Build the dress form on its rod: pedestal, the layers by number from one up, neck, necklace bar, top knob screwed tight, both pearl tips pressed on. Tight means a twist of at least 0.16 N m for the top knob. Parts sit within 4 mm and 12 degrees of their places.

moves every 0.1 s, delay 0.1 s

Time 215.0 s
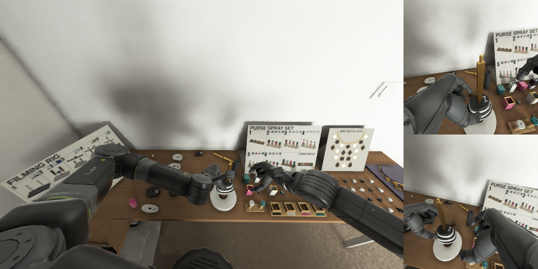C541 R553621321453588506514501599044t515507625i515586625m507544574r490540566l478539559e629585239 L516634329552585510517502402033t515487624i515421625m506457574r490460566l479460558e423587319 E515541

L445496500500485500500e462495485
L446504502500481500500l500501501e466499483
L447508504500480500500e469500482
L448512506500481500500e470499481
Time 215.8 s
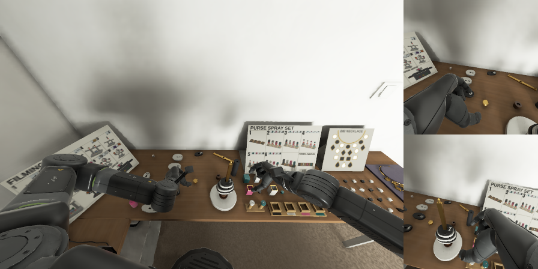C540 R553621321453588506514501599044t515507625i515586625m507544574r490540566l478539559e629585239 L476642335541585535564501423033t515487624i515421625m506457574r490460566l479461560e398584305 E515541

L452519512500480501500e484498485
L452519513500480501500e486497487
L454520513500481501500
L455521513500481500500e489505484
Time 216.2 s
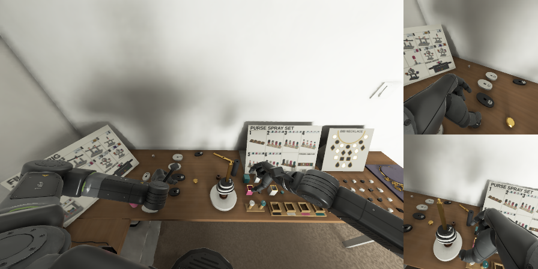C540 R553621321453588506514501599044t515507625i515586625m507544574r490540566l478539559e629585239 L459649340531585543580502440033t515487624i515421625m506457574r490460566l479461560e392583299 E515542

L455521513500480500500e488510479
L454521512500480500500e491514477
L453522513500480500500e493514478
L453522513500481500500e495515479
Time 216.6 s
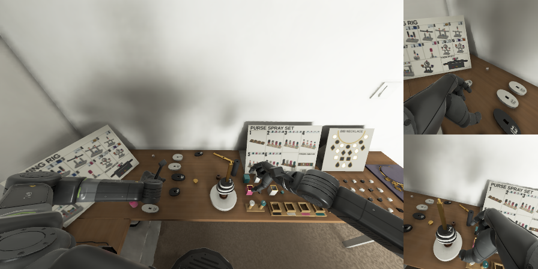C540 R553621321453588506514501599044t515507625i515586625m507544574r490540566l478539559e629585239 L441658345518585550593501464033t515487624i515421625m506457574r490460566l479461560e388588291 E515542

L453521512500481501500e496516479
L460517509500484501500e498515482
L470512506500488500500e500512487
L482506504501492500500e501508492
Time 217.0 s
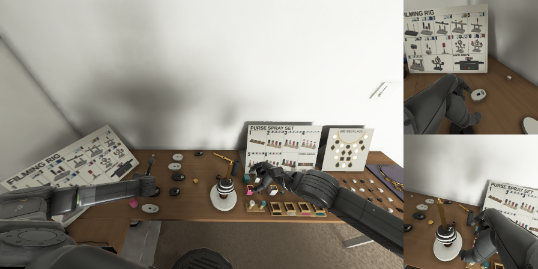C540 R553621321453588506514501599044t515507625i515586625m507544574r490540566l478539559e629585239 L424666350507585552599501486033t515487624i515421625m506457574r490460566l479461560e387593284 E515541

hold
L499499501
hold
hold
hold
